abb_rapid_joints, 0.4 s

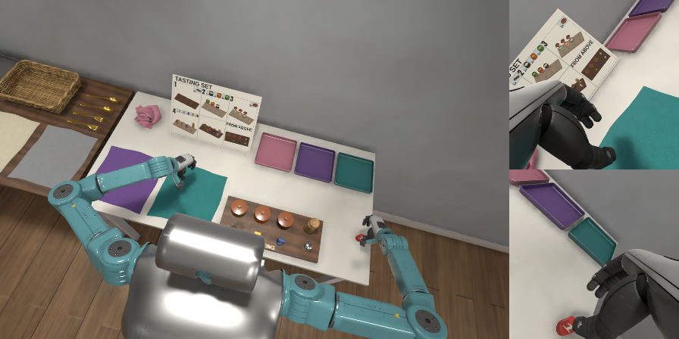R joints 51 102 -74 104 83 -24 14, 381 -555 958, 0 0 -100, 100 -8 0, 41, tips 15 19 124, 22 75 125, 4 75 125. L joints 65 61 -70 122 49 -64 45, 467 217 982, 0 0 -100, -94 33 0, 41, tips 15 -19 124, 21 -74 125, 4 -75 125. Torso joints 355. Base. Camera -17 -52 2051, 46 0 -89, 18 -98 10
T_ROB_R: MoveAbsJ [50.8,102.4,-74.1,103.6,83.1,-24.5,14.1], vmax, fine, tool0;
T_ROB_R: g_MoveTo 41.1;
T_ROB_R: Set_thumb [15.0,18.6,124.2];
T_ROB_R: Set_index [21.7,74.6,125.2];
T_ROB_R: Set_middle [3.9,74.9,125.1];
T_ROB_L: MoveAbsJ [64.8,60.6,-69.9,122.3,48.7,-64.0,44.9], vmax, fine, tool0;
T_ROB_L: g_MoveTo 40.6;
T_ROB_L: Set_thumb [15.2,-18.8,124.4];
T_ROB_L: Set_index [21.3,-74.1,125.4];
T_ROB_L: Set_middle [4.1,-74.8,124.8];
Set_torso [354.9];
Set_base [0.0,0.0,0.0];

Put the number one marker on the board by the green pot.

T_ROB_R: MoveAbsJ [48.7,97.7,-77.1,96.9,69.6,-21.2,31.6], vmax, fine, tool0;
T_ROB_R: g_MoveTo 40.8;
T_ROB_R: Set_thumb [15.1,18.2,124.1];
T_ROB_R: Set_index [20.7,74.6,125.2];
T_ROB_L: g_MoveTo 40.2;
T_ROB_L: Set_thumb [15.5,-18.9,124.4];
T_ROB_L: Set_index [21.4,-74.9,125.4];
T_ROB_L: Set_middle [4.1,-75.3,124.9];
